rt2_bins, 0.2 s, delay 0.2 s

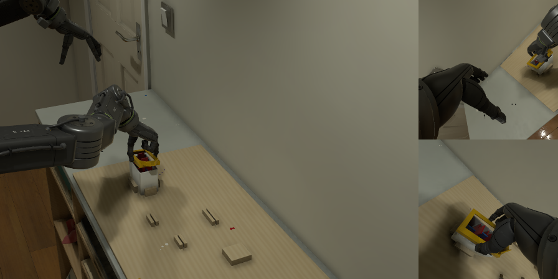R 544 183 963, -8 -4 -100, 99 13 -8, 36, tips 12 6 104, 12 72 105, 5 38 53, -8 36 47, -18 35 43. L 420 385 1184, 0 0 -100, -100 0 0, 81, tips 13 10 103, 18 -89 104, 3 -90 105, -11 -90 102, -24 -88 86. Base. Camera 274 -1188 1767, 28 83 -48, 95 -31 1

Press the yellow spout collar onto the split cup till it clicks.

0 127 128 126 128 128 128 189 128 128 128 128 128 128 128 128 128 128 128 128 128 128 128 128 128 128 128 128 128 0 128 128 128 128 128 128 128 128 128 128 128 128 128 128 128 128 128 128
